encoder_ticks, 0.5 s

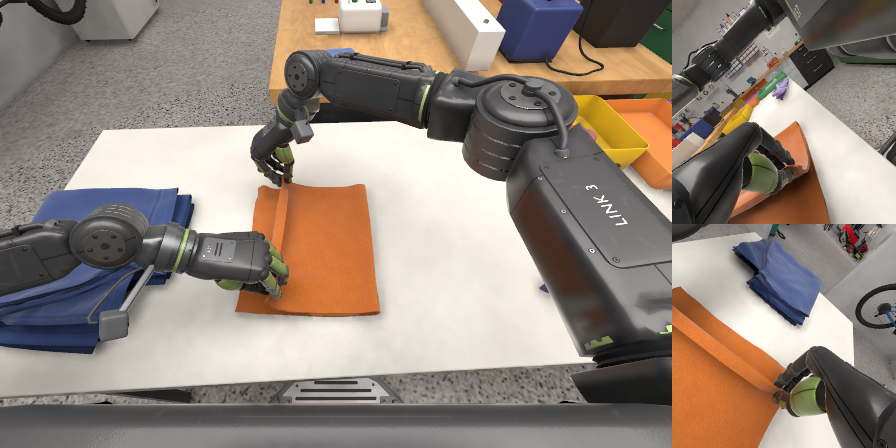R joints 91 -1 -98 57 113 -61 -41, 515 113 68, 1 -15 -99, -5 99 -15, 2, tips 16 38 125, 22 54 127, 4 56 127, -13 47 121, -28 49 109. L joints 62 74 -81 139 104 -35 -40, 270 105 68, 2 -31 -95, -5 95 -31, 1, tips 14 -37 125, 22 -53 126, 3 -53 127, -13 -48 122, -28 -49 109. Torso joints 348. Base. Head 0 55. Camera 94 2 505, 57 0 -82, 0 -100 0
3081,2042,935,2694,3338,1351,1578,2,16,38,125,22,54,127,4,56,127,-13,47,121,-28,49,109,2756,2892,1125,3627,3226,1649,1589,1,14,-37,125,22,-53,126,3,-53,127,-13,-48,122,-28,-49,109,348,0,0,2048,2047,2675

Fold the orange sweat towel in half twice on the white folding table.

3026,2003,968,2645,3276,1347,1573,0,17,56,119,21,44,123,4,50,124,-13,47,122,-28,49,109,2704,2917,1107,3599,3261,1670,1477,0,16,-55,119,20,-41,122,4,-46,124,-13,-48,122,-27,-49,109,354,0,0,2048,2047,2675
